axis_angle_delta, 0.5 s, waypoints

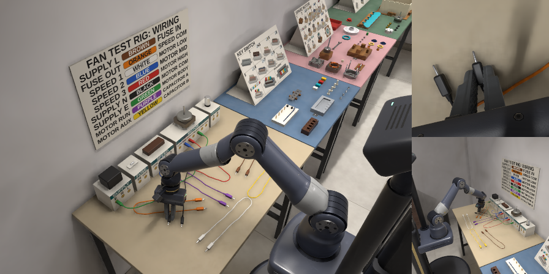R 546 234 816, -13 28 -95, 90 44 0, 11. Base. Camera -7 726 1906, 45 -58 -68, -79 -61 0

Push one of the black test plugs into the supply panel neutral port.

position: 1.4 0.5 4.9; rotation: -0.64 0.50 -0.58 0.3; gripper: 0.0
base: 0.0 0.0 0.0
